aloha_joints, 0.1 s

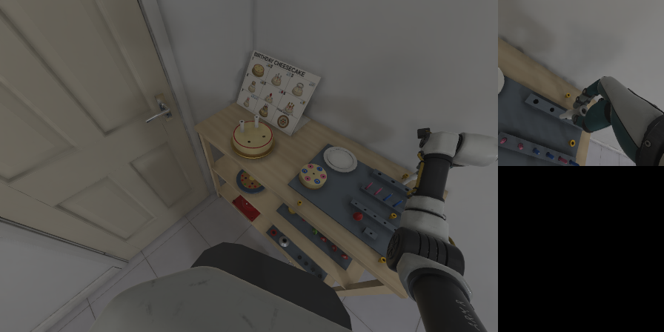R joints 44 15 63 0 -72 18, 640 -408 163, 0 0 -100, 91 -43 0, 12, tips 15 29 124, 24 53 125, 7 60 125, -10 40 66, -21 39 60. Torso joints 462. Base. Camera 61 22 696, 55 22 -80, 37 -93 0
[0.770, 0.270, 1.092, 0.004, -1.255, 0.311, 0.13, 0.015, 0.029, 0.124, 0.024, 0.053, 0.125, 0.007, 0.060, 0.125, -0.010, 0.040, 0.066, -0.021, 0.039, 0.060, 0.462, 0.000, 0.000, 0.000]

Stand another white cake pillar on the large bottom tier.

[0.758, 0.220, 1.185, 0.000, -1.325, 0.262, 0.00, 0.015, 0.038, 0.123, 0.023, 0.051, 0.125, 0.006, 0.057, 0.124, -0.010, 0.040, 0.063, -0.021, 0.039, 0.057, 0.462, 0.000, 0.000, 0.000]
